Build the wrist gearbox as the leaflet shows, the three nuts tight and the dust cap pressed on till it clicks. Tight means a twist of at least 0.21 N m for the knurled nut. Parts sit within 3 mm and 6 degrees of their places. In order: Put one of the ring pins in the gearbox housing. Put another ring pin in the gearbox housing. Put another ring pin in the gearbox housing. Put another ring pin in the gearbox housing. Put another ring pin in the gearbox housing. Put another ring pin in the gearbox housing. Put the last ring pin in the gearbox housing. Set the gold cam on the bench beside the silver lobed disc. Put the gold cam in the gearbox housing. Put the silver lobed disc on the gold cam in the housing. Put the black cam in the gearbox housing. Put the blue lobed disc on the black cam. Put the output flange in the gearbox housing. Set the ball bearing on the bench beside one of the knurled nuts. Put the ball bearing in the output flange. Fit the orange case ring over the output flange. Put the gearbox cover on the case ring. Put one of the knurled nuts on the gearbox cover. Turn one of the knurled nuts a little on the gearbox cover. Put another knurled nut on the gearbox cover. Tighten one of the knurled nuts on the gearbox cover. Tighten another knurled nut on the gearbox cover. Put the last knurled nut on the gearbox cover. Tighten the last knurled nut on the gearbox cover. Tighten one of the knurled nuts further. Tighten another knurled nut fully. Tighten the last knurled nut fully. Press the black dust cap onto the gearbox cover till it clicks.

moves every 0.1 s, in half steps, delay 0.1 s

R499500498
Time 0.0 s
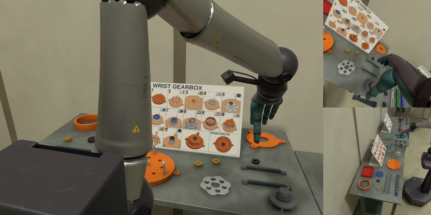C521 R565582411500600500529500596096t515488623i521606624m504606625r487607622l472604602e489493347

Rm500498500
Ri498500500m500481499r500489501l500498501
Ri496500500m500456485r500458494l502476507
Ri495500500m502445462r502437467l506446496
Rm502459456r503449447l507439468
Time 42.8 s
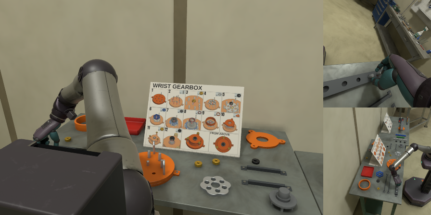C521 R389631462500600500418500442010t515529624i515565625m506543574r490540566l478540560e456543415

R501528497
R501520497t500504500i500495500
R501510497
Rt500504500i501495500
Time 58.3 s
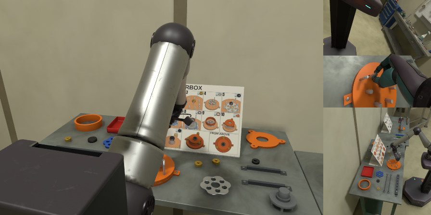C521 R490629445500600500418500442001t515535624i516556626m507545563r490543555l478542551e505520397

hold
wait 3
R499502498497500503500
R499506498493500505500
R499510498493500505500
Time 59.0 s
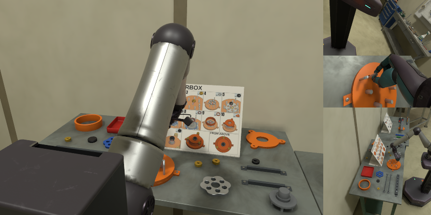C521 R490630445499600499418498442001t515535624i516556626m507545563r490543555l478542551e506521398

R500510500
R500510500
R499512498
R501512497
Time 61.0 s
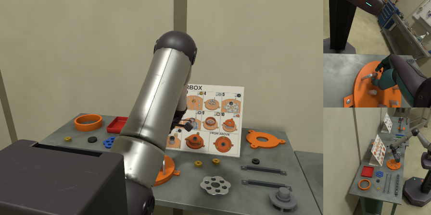C521 R490635445498600497418496442012t515528624i515566626m507543569r490541562l478540556e507525401

R493448499500502500500i500499500m499500502r500500502l500500502e484474483
R465430504500508500500m499500502r500500502
R432424509500514500500m500500502
R400436516500518500500m500500502r500500502l501500501
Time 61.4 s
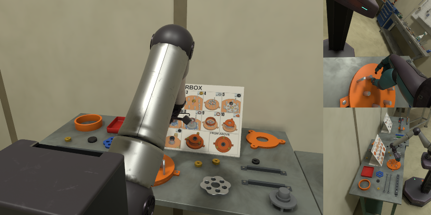C521 R487627445498600497417496444011t515528624i515566626m506543571r490541564l478540558e505521399

R382450520502520499500m500500502
R372466522502524499500m500500502l500499501
R368476521502526499500m500501502l500499501
R368482521500528500500e449490502
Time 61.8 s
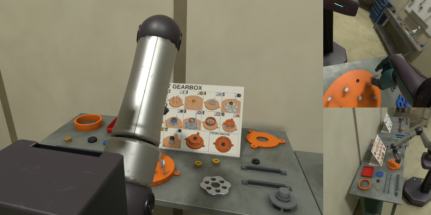C521 R465619450498600498410497456011t515528624i515565626m506543573r490541566l478539560e496516396

R366486522500528500500e446492506
R366490522502530499500e446496506
R366492522502530499500e447498507
R368494521503532501500e447502507
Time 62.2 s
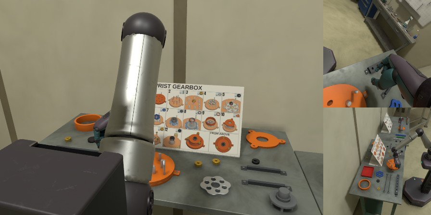C521 R445617453499600498405498470011t515528624i515565626m506544574r490541566l479539560e489515397

R368496521503532501500
R368498521503532501500
R368500521502532499500
R368502521502532499500
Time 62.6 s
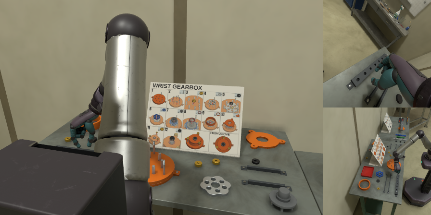C521 R423617457499600499401499488011t515528624i515565626m506544574r490541566l479539560e480515398

R366502522502530499500
R366504522502530499500
R366506522502528499500e413528509
R368510521502526499500e407534507
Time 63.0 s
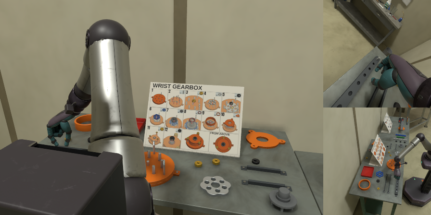C521 R398618462500600499400500507011t515528624i515565626m506544574r490541566l479539560e465519400

R368516521503524501500e405542506
R372526522503524501500e405550508
R380534520503522501500e410558508
R410544514502516499500e429556511
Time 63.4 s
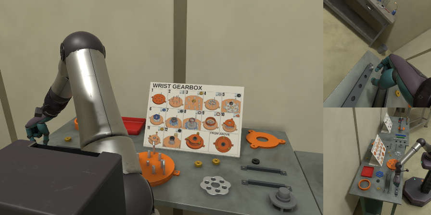C521 R378621465500600499402500519011t515528624i515565626m506544574r490541566l479539560e453524401

R445546508502510499500
R476536504
hold
hold
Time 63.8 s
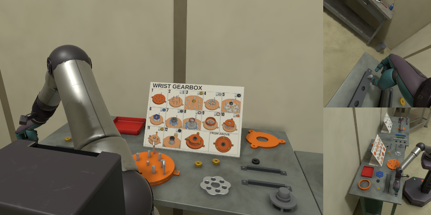C521 R369628467500600499403500525011t515528624i515565626m506544574r490541566l479539560e444532403

hold
hold
R503512497
R503524497
R503534497
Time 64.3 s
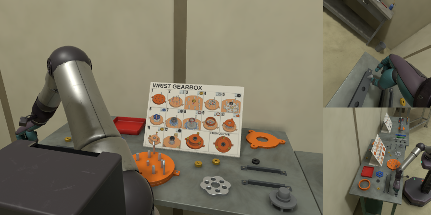C521 R369629467500600500403500525011t515528624i515565626m506544574r490541566l479539560e443534403

R503534497
R503528497
R502518499
R501510497
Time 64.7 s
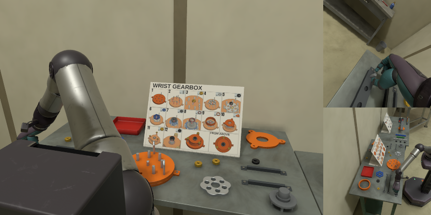C521 R369634467500600500403500525011t515528624i515565626m506544574r490541566l479539560e443536405

hold
hold
Rt500505500i500494500
hold
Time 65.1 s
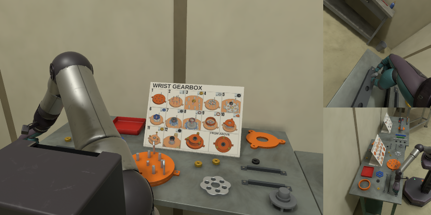C521 R369636467500600500403500525011t515528624i515565626m506544574r490541566l479539560e443537405

Rt500505500i501494500
Rt500505500i501494500
Rt500505500i501494500
Rt500501499i500497499
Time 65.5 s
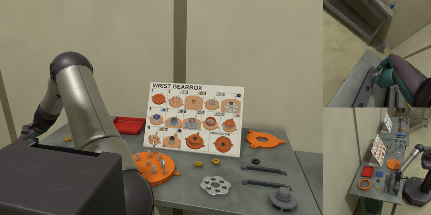C521 R369636467500600500403500525002t515534625i516558626m506544574r490541566l479539560e443537405

Rt501505498i501494497m500500499r500500499l500500499
Rt501510496i502490496m500500497r500500497l501500497
R502496499t501513496i502489496
R502484499m500500497r500500497l501501497
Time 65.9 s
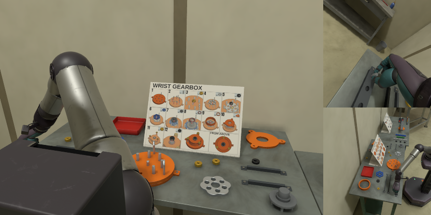C521 R369636467500600500403500525001t515534624i516557625m506544573r490541565l479539559e443537405

R504468498t501511497m500500497r500500497l501500497
R509444496503502501500m500500497l500500498
R518424492m500500497r500500497l500500498
R545408489500504500500
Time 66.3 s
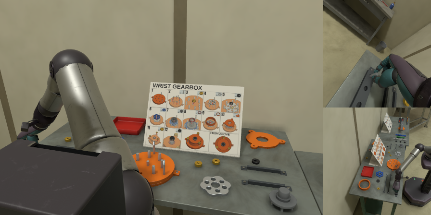C521 R369632467500600500403500525000t515535624i517557625m506544569r490540561l479539555e444534404

R574406484500504500500m500500497r500501497l500501498
R602418478500504500500
R619434473500504500500e572422454
R629450471499506498500m500500497r499501498l500501498
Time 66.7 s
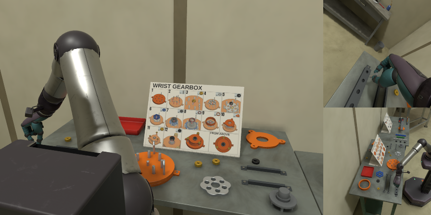C521 R379618465500600501404499527000t515535624i517557625m507544566r490541558l479540553e452522398

R635462469497506499500
R637474470497506499500
R639482469500506500500
R639488469500506500500
